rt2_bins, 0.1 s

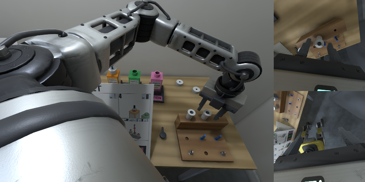R 276 -170 404, 0 0 -100, 0 -100 0, 110. L 453 90 131, 0 -1 -100, 17 -99 1, 50. Base. Head 52 49. Camera 89 61 532, 41 52 -75, 78 -62 0

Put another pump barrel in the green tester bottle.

0 128 128 128 128 128 128 0 128 128 128 128 128 128 231 128 128 128 128 128
